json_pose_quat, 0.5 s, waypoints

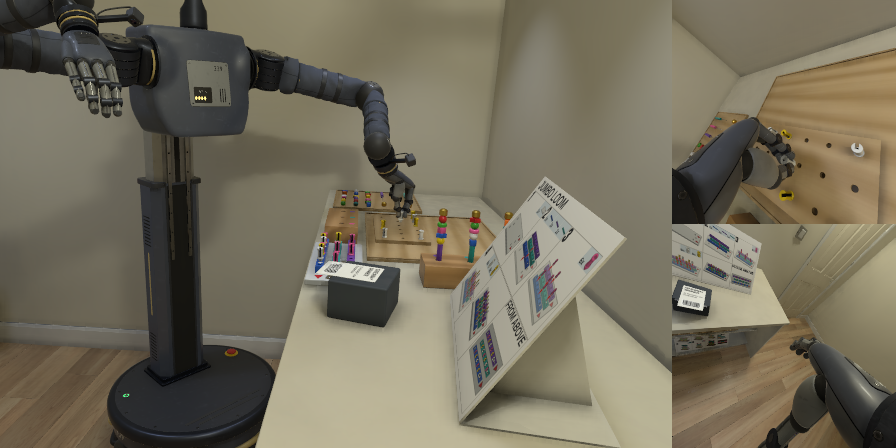R 415 -400 351, 0 0 -100, 98 -18 0, 96, tips 15 -30 113, 21 123 113, 4 124 114, -13 124 110, -29 118 91. L 474 402 69, 0 0 -100, -5 -100 0, 2, tips 15 -37 124, 24 -54 126, 6 -55 125, -10 -40 60, -21 -40 54. Base. Camera 1311 -761 410, -66 70 -26, 72 69 4
{"right": {"position": [0.415, -0.400, 0.351], "rotation": [0.001, 0.767, 0.641, -0.001], "gripper": 0.096, "thumb": [0.015, -0.030, 0.113], "index": [0.021, 0.123, 0.113], "middle": [0.004, 0.124, 0.114], "ring": [-0.013, 0.124, 0.110], "little": [-0.029, 0.118, 0.091]}, "left": {"position": [0.474, 0.402, 0.069], "rotation": [0.001, 1.000, -0.025, 0.002], "gripper": 0.002, "thumb": [0.015, -0.037, 0.124], "index": [0.024, -0.054, 0.126], "middle": [0.006, -0.055, 0.125], "ring": [-0.010, -0.040, 0.060], "little": [-0.021, -0.040, 0.054]}, "base": [0.000, 0.000, 0.000]}

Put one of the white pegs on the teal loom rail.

{"right": {"thumb": [0.015, -0.030, 0.112], "middle": [0.004, 0.123, 0.114], "ring": [-0.013, 0.124, 0.111], "little": [-0.029, 0.120, 0.090]}, "left": {"position": [0.484, 0.326, 0.106], "rotation": [-0.001, 0.987, -0.164, 0.002], "gripper": 0.000, "thumb": [0.016, -0.047, 0.121], "index": [0.022, -0.048, 0.124], "middle": [0.006, -0.051, 0.123], "ring": [-0.010, -0.040, 0.058], "little": [-0.021, -0.041, 0.052]}}
